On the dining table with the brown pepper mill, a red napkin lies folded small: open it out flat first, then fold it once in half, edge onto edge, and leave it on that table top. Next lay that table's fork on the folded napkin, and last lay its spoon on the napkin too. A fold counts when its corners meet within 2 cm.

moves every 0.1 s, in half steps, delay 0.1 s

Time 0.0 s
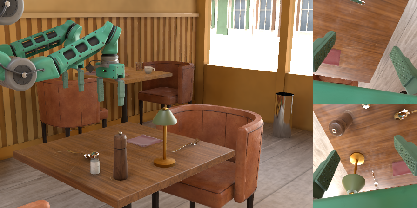C512 R457582621500600500427500568104e392544557 L408582689500600500427500569104e327540645

hold
B504496500
B513487500
B523477500
B528471500
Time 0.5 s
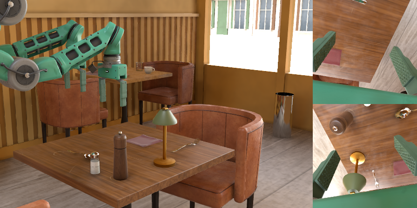C512 R460583621500600500427500568104e395545557 L412583689500600500427500569104e330540645

B525474500
B515486500
hold
hold
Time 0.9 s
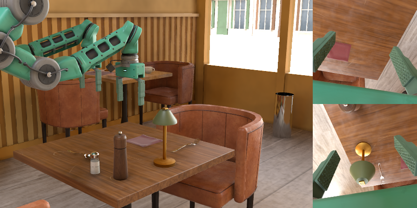C512 R475582621501600500427500568104e409544557 L426582689500600500427500569104e344540646

hold
hold
hold
hold
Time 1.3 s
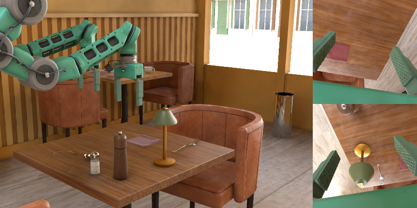C512 R473582621500600500427500568104e408544557 L425582689500600500427500569104e343540646

hold
hold
R499492516500500500497 L502492508500506500497
R496484536501500498487e516504520 L504484517501512498487e504492505
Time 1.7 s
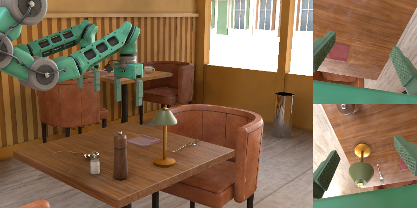C512 R473582622500600500427500568104e408544557 L425582689500600500428500569104e343540646

R496474563504498498500e524500534 L507474533504520498500
R493472586504498498477e528492546 L508472543504528498477
R492476603505498496500 L510476551505534496500
R490488614505498496472 L510488556505536496480
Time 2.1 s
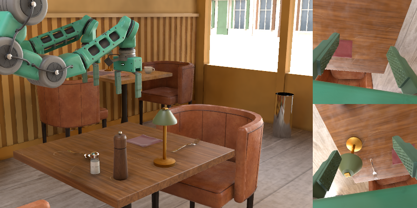C512 R472577637502600502426500568094e413544564 L426577697502600502440499580085e345536648

R489496616505498496500 L510496556506538499500
R490498617505498496478 L513496558507538497485
R492500618506498494500 L513500558507538497500
R490500617506498494485 L511500557507538497483
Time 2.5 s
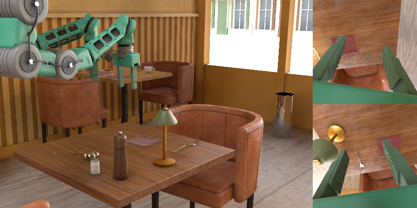C512 R470576661505600505425500567059e419540579 L429576709505600505465497594061e349534653

R489502616506498494500 L510500556507538497500
R491504615506498494484 L511500557508536498485
R491518612505498496500 L511506554508534498500
R492534606507498497488 L511512550508534498487
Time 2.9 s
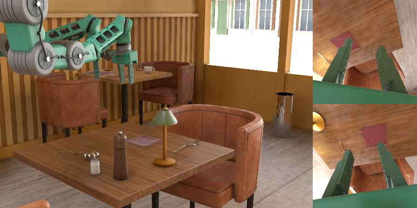C512 R467577686508599507425501566039e423535595 L431576721508599509492492599040e352531659

R492550595508498495500 L509516546506530499500
R493558583506498494494 L509518539506526499494
R497550562 L505516529504520500500
R498532541504500498500 L503512518504514500500
